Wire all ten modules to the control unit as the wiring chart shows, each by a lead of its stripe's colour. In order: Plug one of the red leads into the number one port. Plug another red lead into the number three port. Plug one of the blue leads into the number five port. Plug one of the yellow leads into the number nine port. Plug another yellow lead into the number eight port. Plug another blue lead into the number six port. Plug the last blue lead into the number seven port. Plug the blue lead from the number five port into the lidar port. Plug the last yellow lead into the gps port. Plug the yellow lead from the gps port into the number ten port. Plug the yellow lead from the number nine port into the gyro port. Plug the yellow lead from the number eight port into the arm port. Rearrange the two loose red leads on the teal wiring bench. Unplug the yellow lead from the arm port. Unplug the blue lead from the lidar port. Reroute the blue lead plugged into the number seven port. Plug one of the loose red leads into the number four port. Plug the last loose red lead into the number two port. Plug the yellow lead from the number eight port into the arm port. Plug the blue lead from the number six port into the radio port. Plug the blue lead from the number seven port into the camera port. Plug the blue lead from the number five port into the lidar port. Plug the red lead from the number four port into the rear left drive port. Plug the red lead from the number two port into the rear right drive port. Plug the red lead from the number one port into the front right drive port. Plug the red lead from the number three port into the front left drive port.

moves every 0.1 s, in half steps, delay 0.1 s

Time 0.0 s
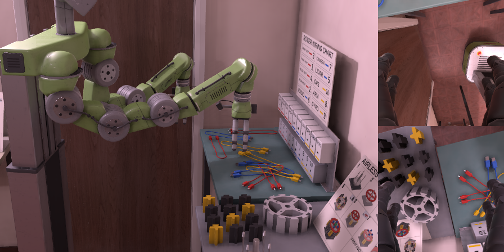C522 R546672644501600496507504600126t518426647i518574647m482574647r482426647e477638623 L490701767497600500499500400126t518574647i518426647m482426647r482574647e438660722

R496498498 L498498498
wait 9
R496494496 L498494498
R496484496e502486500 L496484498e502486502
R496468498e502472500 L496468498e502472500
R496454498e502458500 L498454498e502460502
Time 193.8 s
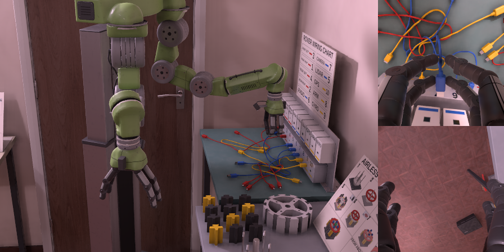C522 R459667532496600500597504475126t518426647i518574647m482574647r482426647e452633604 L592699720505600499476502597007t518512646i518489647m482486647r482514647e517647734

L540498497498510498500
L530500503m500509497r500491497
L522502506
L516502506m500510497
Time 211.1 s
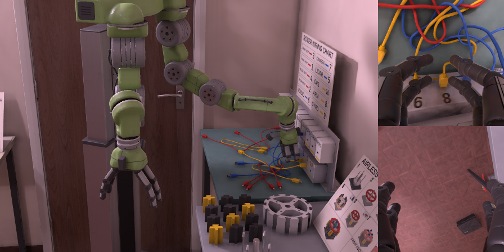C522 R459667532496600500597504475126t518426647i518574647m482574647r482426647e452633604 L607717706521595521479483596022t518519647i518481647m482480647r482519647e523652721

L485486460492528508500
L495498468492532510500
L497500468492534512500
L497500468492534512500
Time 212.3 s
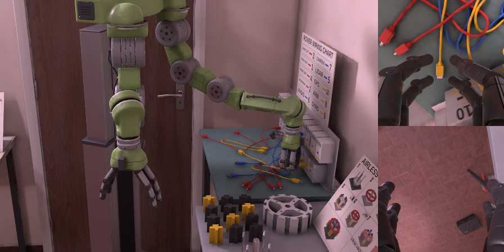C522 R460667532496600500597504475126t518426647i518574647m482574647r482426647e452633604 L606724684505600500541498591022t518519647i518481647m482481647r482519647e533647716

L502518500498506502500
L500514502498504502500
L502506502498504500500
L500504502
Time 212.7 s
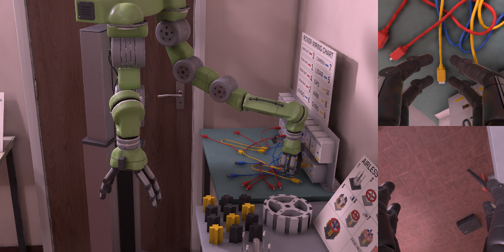C522 R459667532496600500597504475126t518426647i518574647m482574647r482426647e452633604 L607728684503600498545500589022t518519647i518481647m482481647r482519647e535647716

hold
hold
hold
hold
L498502504500498500500
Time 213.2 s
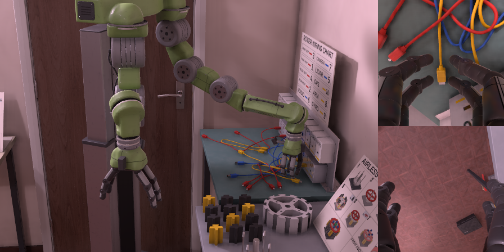C522 R459667532496600500597504475126t518426647i518574647m482574647r482426647e452633604 L607729683503600498546500589022t518519647i518481647m482481647r482519647e535647716

L498506504500496500500
L498510504500494500500
L498512504500494500500
L498514504500494500500
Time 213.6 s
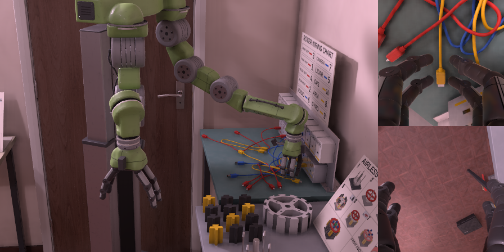C522 R459667532496600500597504475126t518426647i518574647m482574647r482426647e452633604 L607731684503600499542500591022t518519647i518481647m482481647r482519647e535647716

L498514502
L498514502
L498510502
L498508502
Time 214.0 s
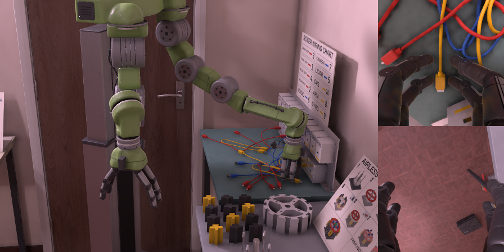C522 R459667532496600500597504475126t518426647i518574647m482574647r482426647e452633604 L607734684503600499541500591022t518519647i518481647m482481647r482519647e536648715

hold
L498502502
hold
Lm500499500
hold
Lm500499499
Lt500497500i500502500m500503500r500497500
Lt500495500i500505500m500505500r500495500
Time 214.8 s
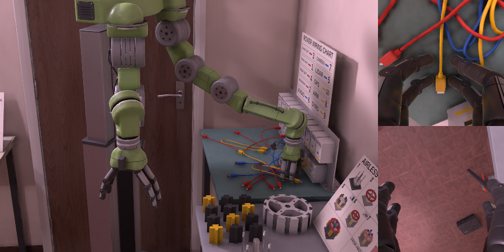C522 R459667532496600500597504475126t518426647i518574647m482574647r482426647e452633604 L607734684503600499541500591021t518519647i518481646m482481646r482519647e536648715

L498502504r500495500
Lt500496500i500505500m500504500r500495500
Lt500495498i500508497m500509497r500491497
L498498500t500484492i500522489m500524488r500475488
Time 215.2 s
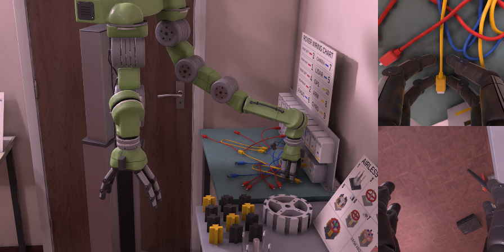C522 R459667532496600500597504475126t518426647i518574647m482574647r482426647e452633604 L607734684503600499541500591012t518514647i518486646m482485647r482515647e536648715

L498494498500504500500t500476487i500533480m500536478r500464478
L500486492500510500500t500482490i500525485m500533481r500467481
L498482486498514500500t500489495i500516492m500525488r500475488
L498484476498522500500t500491496m500524489r500476489
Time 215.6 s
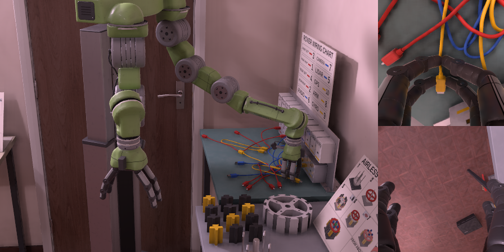C522 R459667532496600500597504475126t518426647i518574647m482574647r482426647e452633604 L607733682503600498545500589000t518506643i518494643m482487646r482513646e536647714

L495492470500532500500i500514493m500523489r500477489
L495496468500536500500t500492497i500513494m500522490r500478490
L493500470500536500500i500512495m500521491r500479491
L495504472500528500500t501494497i500510495m500519492r500481492
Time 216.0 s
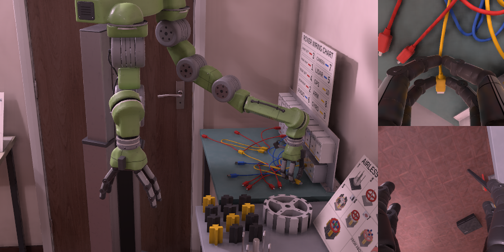C522 R459667532496600500597504475126t518426647i518574647m482574647r482426647e452633604 L607732675502600498564500577000t518507644i518494644m482487646r482513646e538645710

L498508478500520500500t501495498i500508497m500516494r500484494
L498510490t501497499i500505498m500513495r500487495
L498510496t500499499i500502499m500511496r500489496
L498506500t500499500i500501500m500509497r500491497
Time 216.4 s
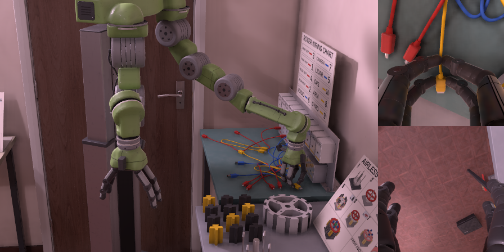C522 R459667532496600500597504475126t518426647i518574647m482574647r482426647e452633604 L607734670502600498573500568000t518508645i518494644m482487646r482514646e540642707

L498502502t500500501i500499500m500507498r500493498
Lt500501500i500498501
L498500502i500498501m500506499r500494499
Lt500501500i500498501m500505499r500495499
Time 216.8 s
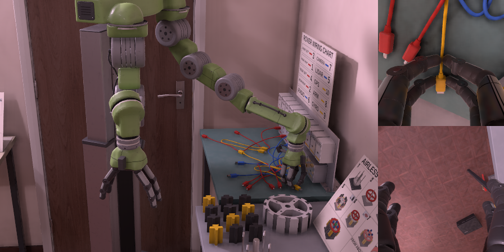C522 R459667532496600500597504475126t518426647i518574647m482574647r482426647e452633604 L607734669502600498573500568001t518509646i518492645m482486647r482514647e540642707

hold
Lt500506501i500493501m500499499r500501499
Lt500509501i500491501m500494499r500505499
Li500492501m500494499r500506499
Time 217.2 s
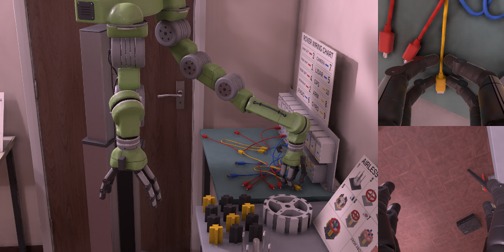C522 R459667532496600500597504475126t518426647i518574647m482574647r482426647e452633604 L607734669502600498573500568012t518514646i518486646m482485646r482515646e540642707

Lm500494500
Li500497500m500498500r500502500
Lt500502501i500497501m500500501r500500501
L498496504t500502501i500497501
L498492504m500501500r500499500
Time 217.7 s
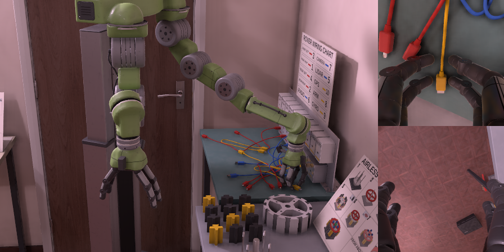C522 R459667532496600500597504475126t518426647i518574647m482574647r482426647e452633604 L607734669502600498573500568020t518518647i518482646m482480647r482520647e540642707

L498486504i500499500m500501500
L496474504i500501500
L492462508t500499500
L484442518500498500500e474518518
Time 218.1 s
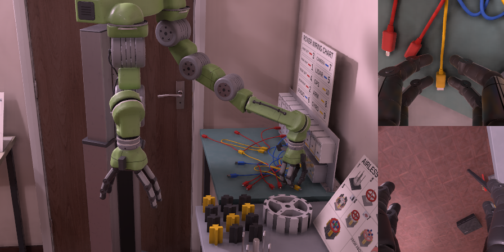C522 R460667532496600500597504475126t518426647i518574647m482574647r482426647e452633604 L607731670502600498573500569022t518519647i518481647m482481647r482519646e538644709

L477428528500494500500
L471418537500492500500
L469416543500492502500
L469416549500492502500
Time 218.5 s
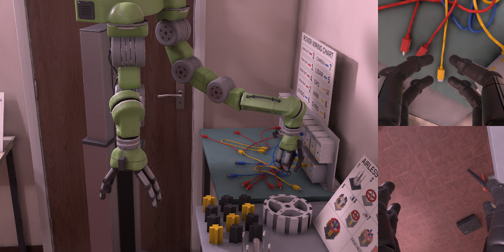C522 R459667532496600500597504475126t518426647i518574647m482574647r482426647e452632604 L602715675503600497570500571020t518518647i518482647m482481647r482519646e529647715

L469422555500490502500
L469434565500488504500
L469446577502488504500
L470460587502486502500
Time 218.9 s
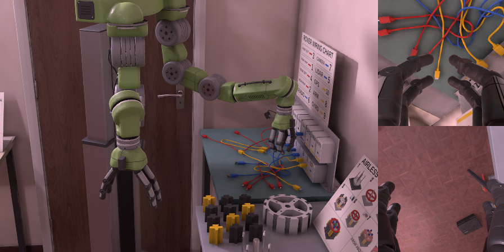C522 R459667532496600500597504475126t518426647i518574647m482574647r482426647e452632604 L595700688503600497564500576020t518518647i518482647m482481647r482519646e521646723

L472472595502486502500
L474482599500486504500
L474488599500486502500
L478496600502488502500
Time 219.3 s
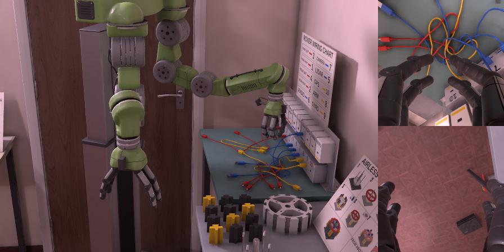C522 R459667532496600500597504475126t518426647i518574647m482574647r482426647e452632604 L589694707503600497557501582020t518518647i518482647m482481647r482519646e512646732

L480502600502488502500
L482506600502490502500
L482512600500490502500
L484516600500492502500
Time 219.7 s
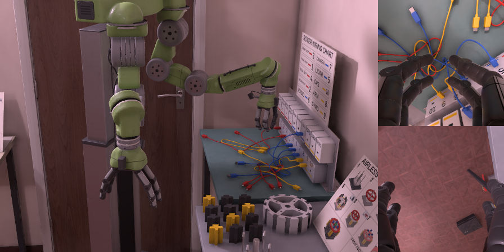C522 R459667532496600500597504475126t518426647i518574647m482574647r482426647e452632604 L585694726503600498551500586020t518518647i518482647m482481647r482519646e507648738

L486520600502492500500
L486530596502494500500
L488540588502494500500
L491562566502496500500
